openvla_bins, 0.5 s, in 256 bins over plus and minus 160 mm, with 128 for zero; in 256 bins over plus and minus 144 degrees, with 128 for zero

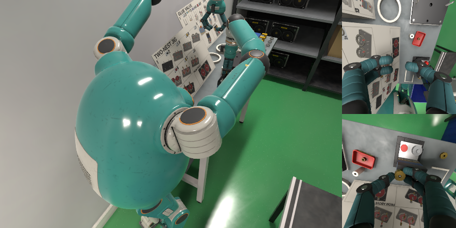R 270 -204 1096, 3 71 71, -31 68 -67, 17, tips 0 -17 144, 12 16 145, -12 17 146. L 212 -414 1133, 3 72 69, 85 34 -40, 23, tips 0 21 129, 12 -19 130, -12 -19 130. Base. Camera 1619, -4 -71 -70

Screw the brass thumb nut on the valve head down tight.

129 129 127 129 166 166 4 128 123 130 128 132 130 128 131 129 128 128 128 128 128 128 45 128 128 128 128 128 128 128 128 128 128 128 128
